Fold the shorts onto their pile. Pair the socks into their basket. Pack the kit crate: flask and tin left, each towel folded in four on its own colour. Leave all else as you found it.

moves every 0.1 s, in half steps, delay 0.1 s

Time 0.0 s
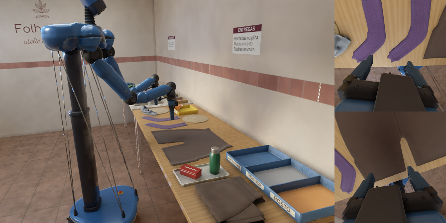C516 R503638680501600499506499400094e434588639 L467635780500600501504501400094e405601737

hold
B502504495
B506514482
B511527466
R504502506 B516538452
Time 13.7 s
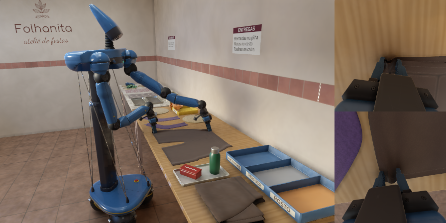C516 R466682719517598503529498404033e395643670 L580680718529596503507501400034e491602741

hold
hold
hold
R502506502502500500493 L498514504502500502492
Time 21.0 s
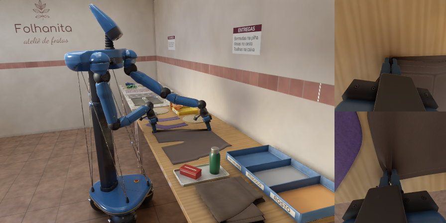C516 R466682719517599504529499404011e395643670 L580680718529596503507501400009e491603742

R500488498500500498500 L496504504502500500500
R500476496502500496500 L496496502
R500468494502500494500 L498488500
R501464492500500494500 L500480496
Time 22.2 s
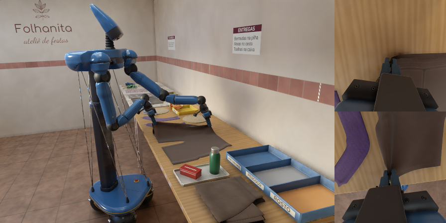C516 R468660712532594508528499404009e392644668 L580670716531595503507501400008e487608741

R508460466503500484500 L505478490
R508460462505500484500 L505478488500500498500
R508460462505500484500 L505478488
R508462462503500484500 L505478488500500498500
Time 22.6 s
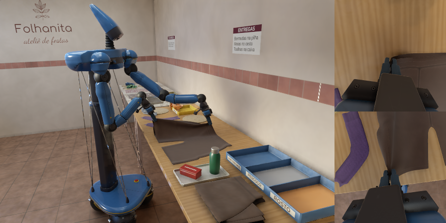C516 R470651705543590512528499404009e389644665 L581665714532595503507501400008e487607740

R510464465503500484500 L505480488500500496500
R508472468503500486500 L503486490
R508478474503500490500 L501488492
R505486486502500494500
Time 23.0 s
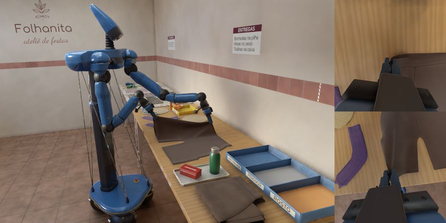C516 R472644697552584514529499404009e385644663 L582662711534594504508501400008e487606739

hold
R500500500
hold
hold
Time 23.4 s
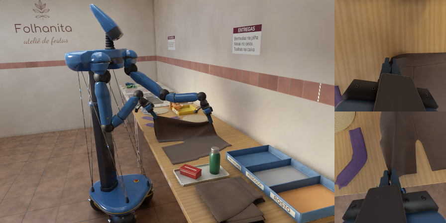C516 R472643696553583515529499404009e385644662 L582661711534594504508501400008e487606738

hold
hold
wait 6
B502497500
B508488500
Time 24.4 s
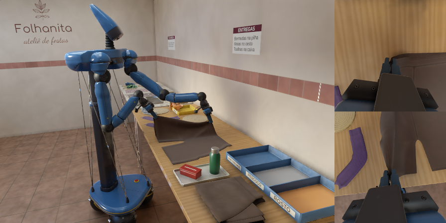C516 R472643696553583515529499404009e385644662 L582661711534594503508501400008e487606738

B515478500
B522469500
B527461499
B530456499
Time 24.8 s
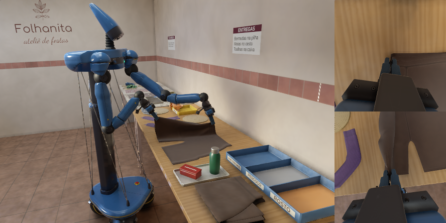C516 R477643681553583515528499404009e389644647 L586661696534594503507501400008e492606723

B531454500
B531454500
B530456499
B527461499
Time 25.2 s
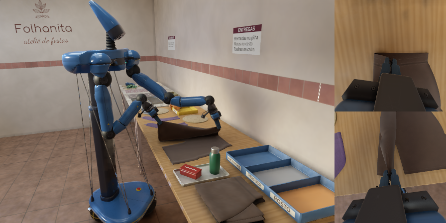C516 R483643660553583515528499404009e394644629 L592661674534594504507501400008e497606705

B523467500
B517475500
B510485499
B504494500
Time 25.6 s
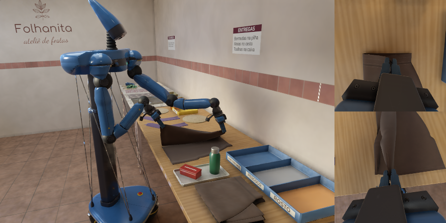C516 R488643643553583515528499404009e399644611 L597661658533594504507502400008e502606687

hold
hold
hold
hold
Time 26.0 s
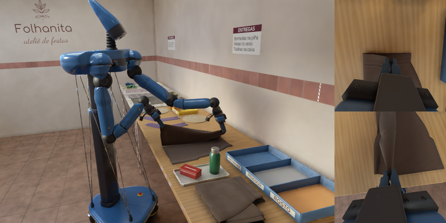C516 R487643644553583514528498404009e400644610 L597661658534594503507501400008e503606686

hold
hold
hold
hold
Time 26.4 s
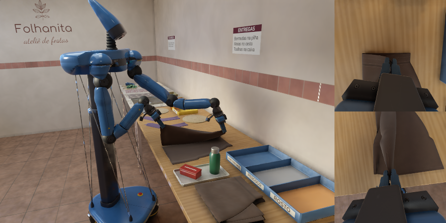C516 R487643643553583515528499404009e400644610 L597661657534594504507501400008e503606685

hold
hold
hold
R505504488504500500500
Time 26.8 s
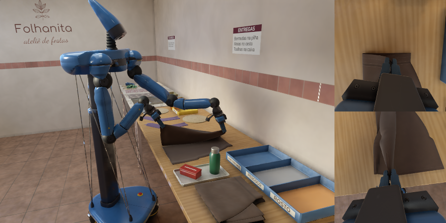C516 R487643643553583515528499404009e400644610 L597661658534594503507501400008e503606685

R507506478506500502500 L498500500500500498500
R510508471508500503500 L500502498500500496500
R512512467510500503500 L502504496500498496500
R511514461512500503500 L502504496500498496500
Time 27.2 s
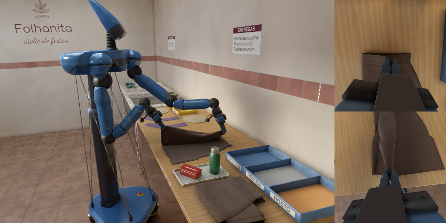C516 R489644638552583519529504404009e399644609 L597662658535594504508501400008e502607685

R511514457512500505500 L502504496500500496500
R511516457514500505500 L502504498500500496500
R513520457514500505500 L500506498500498494500
R517520455514502505500 L500506498500498494500
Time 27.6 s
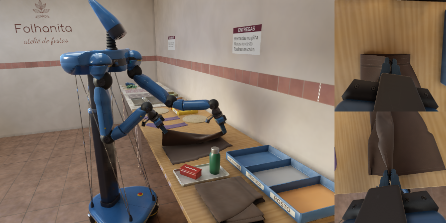C516 R492648629549583528529515405009e397644609 L597663657538592504509501400008e501607685

R519520455514502505500 L500504498500498496500
R519518455514500505500 L502502498500498496500
R515516457514500505500 L502504498500500496500
R511514461512500505500 L502504500500500496500
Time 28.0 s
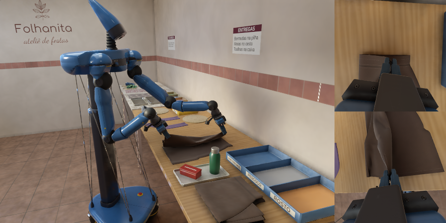C516 R496652619545581537527527408009e401644609 L598664656541591505510501401008e500609685

R510512465510500503500 L502502500500498496500
R508510470508500503500 L500502498500498496500
R505508478508500503500
R503504488 L500502500
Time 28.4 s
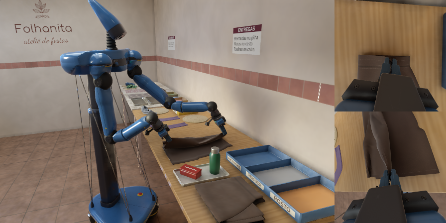C516 R498655612543579544527535410009e404644608 L598665656543590506511501401008e499610685

L500500500
R500500500
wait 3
L500500498
hold
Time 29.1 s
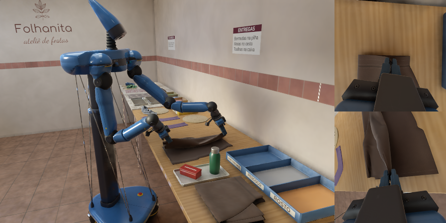C516 R499656611543578545527536411009e405644607 L598665656543590506511501401008e499610685

hold
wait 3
L500500502 B501499500
R498500504 L498500504 B502498500
R496500506 L498500506 B502496501
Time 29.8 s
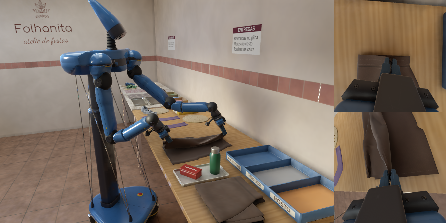C516 R499656611543578545527536411009e405644607 L598665656543590506511501401008e499610684

R496500508 L496500508 B503495501
R493498512 L493498510 B504495501
R493498514 L495498512 B505494501
R495500516500502500500 L495500516500502500500 B505492502
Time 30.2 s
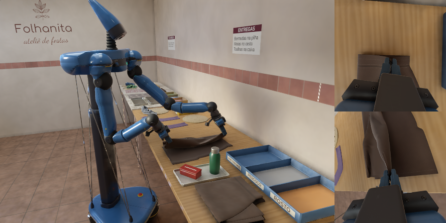C516 R498656611543578545527536411009e405644606 L598665656543590506511501401008e498612684

R493500518 L493500516 B506491502
R491498519 L493500516 B507491502
R491498519 L493498518 B507490502
R491500521 L493500520 B508489502
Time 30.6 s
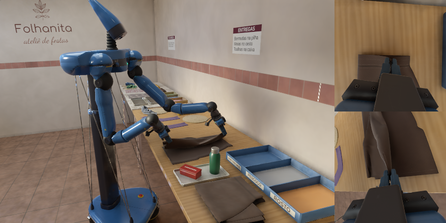C516 R498656611543578544527536411009e404644602 L598665656543590505511501401008e498615682

R488500525 L491500521500502500500 B508489502
R488498525500502500500 L491498521 B509488502
R488498525 L491500523 B509487502
R488500525 L491498523 B509487503
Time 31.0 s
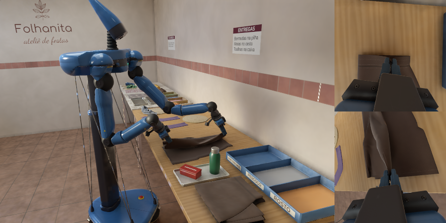C516 R498656611543579544527536411009e402644597 L598665656543590505511501401008e497618679

R488500525 L489500523 B509487503
R486498529500502500500 L491500523500502500500 B510487502
R486498529 L491500523 B510487502
R488500527 L490500525 B509487503
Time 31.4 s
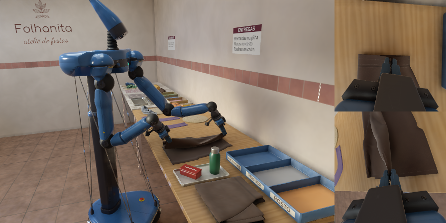C516 R498656611543579544526536411009e401644591 L598665656543590505511501401008e496621676

R488500527 L490498525 B509487503
R488500527 L489500523500502500500 B509487503
R488498525500502500500 L489500521 B509487502
R488498525 L491500521 B509487502
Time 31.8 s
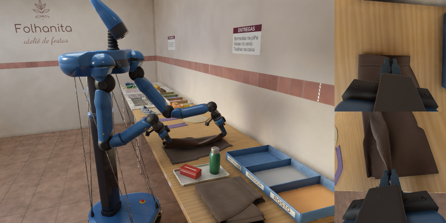C516 R498656611543579544527536411009e401644581 L597665656543590505511501401008e495625672

R489500523 L493498522 B509488502
R491500523 L493498522 B508489503
R491498521 L493500520 B507490502
R491498521 L491500519500502500500 B507490502
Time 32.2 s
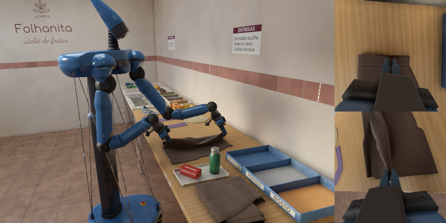C516 R498656611543579544527536411009e401644576 L598665656543590506511501401008e495626670

R491500519500502500500 L491498517 B506491502
R491500515 L493500514 B506492502
R493498514 L495498512 B505493501
R495498512 L497500510 B504494501
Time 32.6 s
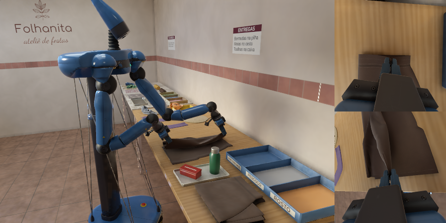C516 R498656611543579544526536410009e402643570 L597665656543590505511501401008e495628668

R495498510 L497500510 B503496501
R496498508 L496498508 B503497501
R497500508 L498498506 B502497500
R498500504 L500500504
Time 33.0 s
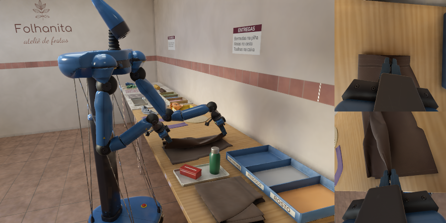C516 R498656611543579544527536411009e403643567 L597665656543590506511501401008e495628666

hold
hold
hold
hold
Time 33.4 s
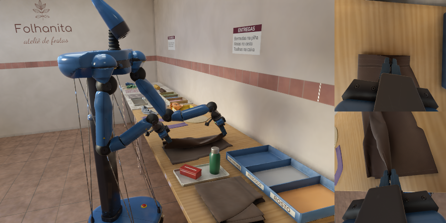C516 R498656611543579544527536411009e403643567 L597665656543590506511501401008e495628666

R502504494504500500500 L500500500506498500500
R505506488508500503500 L500500498514496501500
R507510484512500503500 L500502496520494501500
R507514482514500503500 L500504496524492500500
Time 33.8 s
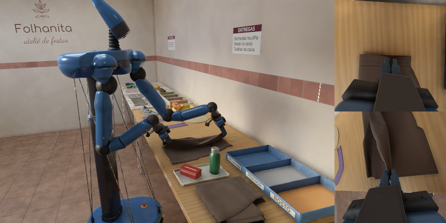C516 R499656610542578547526539412009e402643567 L598665656543590511513506401008e496628665

R507516480516500505500 L500506496526490500500
R507516478516500505500 L500506496526490502500
R509518479516502505500 L500506498526492502500
R509520479516502505500 L498506498528492502500
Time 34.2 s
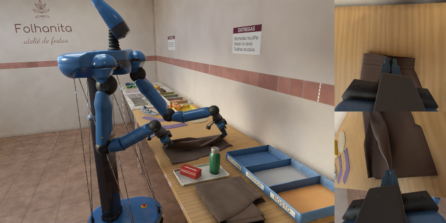C516 R500660605540573556525550417003e402643569 L598667655541586530519524405008e497626659

R507518480514500505500 L500506496526492500500
R505518482512500503500 L500506496522494499500
R503518482512500503500 L500506496520496501500
R503518482510498505500 L498508496518500501500
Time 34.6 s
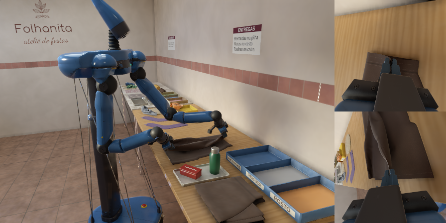C516 R502665601537567564523560424003e403643571 L598669655538578550524544414008e501621653

R503518484510498505500 L498510496516502501500
R505518486510498505500 L498512494516502503500
R503518488510500505500 L501512492516502503500
R503518488510500505500 L502510494516502501500
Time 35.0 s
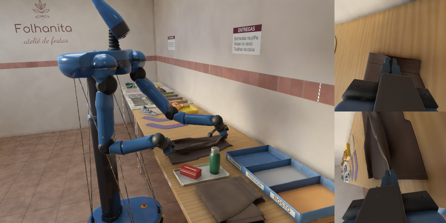C516 R503669597534563570521567429003e406644572 L598671653537571560523555420008e503618649

R503518488508498504500 L500510496514502501500
R505514488506498504500 L500508496512502501500
R503510492506500502500 L500508496510502501500
R502508494504500502500 L500506496506500500500
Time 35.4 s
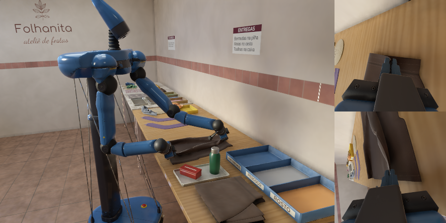C516 R504672595532560573520572433003e409644571 L598674653537566566521563425008e505615647

hold
R500500500
hold
hold
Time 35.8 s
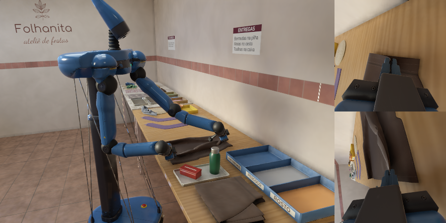C516 R504673594531559575519573434003e409644571 L598675652537564567521565427008e507613645

hold
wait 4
R498502494 L500502500
R497506486 L502504498
R499506482 L502504498
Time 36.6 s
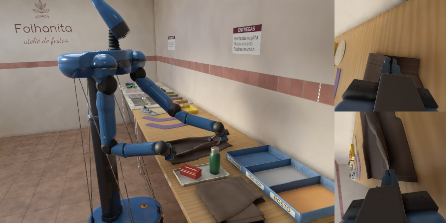C516 R504674594531559574519573434003e409644571 L598675652537564567521565427008e507613645

R499506480 L502504496
R499506482 L502504498
R501504484502500500507 L502502498500500500505
R501500488 L502500498
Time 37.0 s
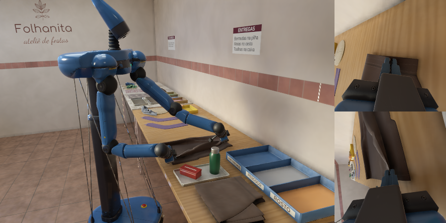C516 R504675590531559575519573435003e410644571 L598676652537564567521565427008e508611644

R501500492500500500517 L502498496500502500512
L500498496498502498500
R500498496498500500527 L500498496496500498522
R500496496 L500498496494500498500
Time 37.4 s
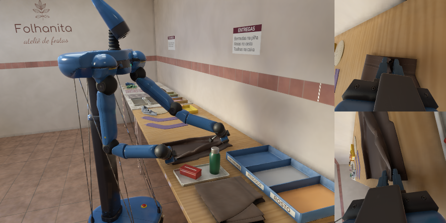C516 R504675588531558575519573435024e411644571 L599676651538564567521564426026e508611644

R502498494 L502496494494502496500
R503498492 L503496492492502496500
R505496488 L503494486490500497500
R505496482 L505494480490500497500
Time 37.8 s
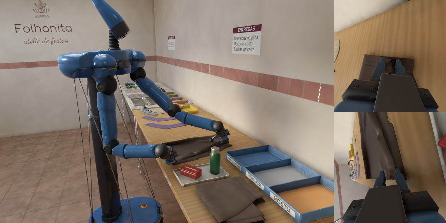C516 R505675586531559575519573434030e413644571 L599675649540567562523558422030e506614645

R505496478 L506496474488502495500
R504494476 L504498470488502495500
R503492478 L502498470486500495500
R503490482 L504496472486500495500
